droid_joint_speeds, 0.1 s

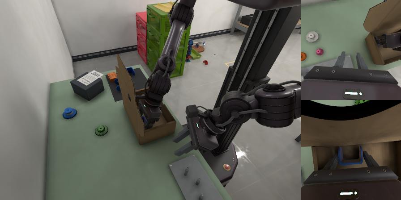R joints 20 2 -58 62 -1 -61 59, 474 42 829, 35 0 -94, -1 -100 0, 77. L joints -24 31 -3 110 -31 -38 34, 425 240 933, 54 -20 -82, -35 -94 0, 36. Torso joints 931. Base. Camera 612 465 1396, -28 -67 -69, -93 38 0

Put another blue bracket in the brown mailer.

[-0.05, 0.08, 0.03, 0.23, -0.02, -0.14, -0.01, 0.30, 0.00, 0.00, 0.00, 0.00, 0.00, 0.00, 0.00, 0.68, 0.000, 0.000, 0.000, 0.00]
